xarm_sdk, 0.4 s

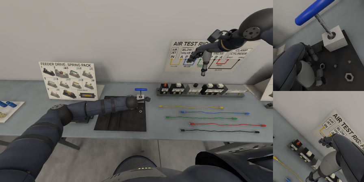R 467 -381 357, 0 0 -100, 100 0 0, 96, tips 15 -12 123, 21 106 124, 4 106 125, -13 107 122, -28 104 102. L 508 -48 26, 0 -1 -100, -100 -2 0, 15, tips 17 -26 106, 17 -67 107, 7 -44 74, -10 -40 66, -22 -39 60. Base. Camera 127 -15 620, 65 -12 -75, -18 -98 0
right.set_servo_cartesian([467.4, -381.0, 357.1, -179.9, 0.0, 90.0])
right.set_gripper_position(850)
right.move_thumb(15.0, -12.1, 123.1)
right.move_index(21.1, 105.7, 124.2)
right.move_middle(4.0, 106.3, 125.3)
right.move_ring(-12.5, 106.7, 121.6)
right.move_little(-28.1, 104.4, 102.2)
left.set_servo_cartesian([508.1, -48.1, 25.8, 179.9, -0.4, -88.6])
left.set_gripper_position(130)
left.move_thumb(16.8, -26.0, 106.5)
left.move_index(17.3, -67.4, 107.4)
left.move_middle(6.6, -44.0, 73.8)
left.move_ring(-9.9, -40.0, 66.2)
left.move_little(-21.5, -39.3, 59.5)
base.move(0.0, 0.0, 0.0)

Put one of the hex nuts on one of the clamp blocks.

right.set_servo_cartesian([467.5, -380.4, 357.3, -179.9, 0.0, 90.1])
right.move_thumb(14.9, -12.0, 123.1)
left.set_servo_cartesian([510.4, -47.5, -0.5, 180.0, 0.1, -88.2])
left.move_thumb(16.7, -25.4, 106.7)
left.move_index(17.3, -67.5, 107.4)
left.move_middle(6.6, -44.0, 74.0)
left.move_ring(-9.9, -40.3, 66.7)
left.move_little(-21.1, -38.5, 59.1)
